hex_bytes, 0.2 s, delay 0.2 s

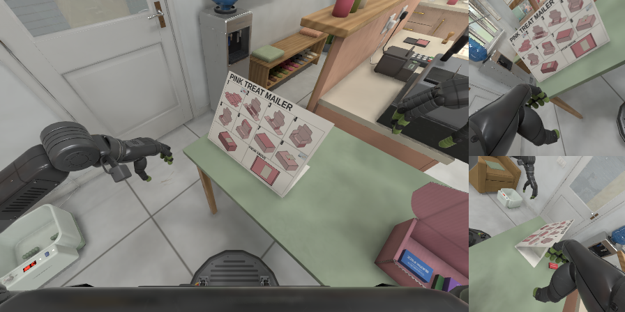R 385 262 252, -1 100 0, -87 0 50, 68, tips 15 5 124, 21 89 126, 4 88 125, -13 89 122, -27 91 109. L -228 442 285, 0 100 0, -57 0 -82, 61, tips 15 -9 124, 21 -85 126, 4 -85 126, -13 -85 121, -28 -88 109. Base. Head 0 52. Camera 602, 0 80 60, 100 0 0

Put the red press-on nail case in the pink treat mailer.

7F680B8018008008004A08008008008008008008008008008008008008008008007F77FB8058008008005D1800800800800800800800800800800800800800800800A0997B94A800800
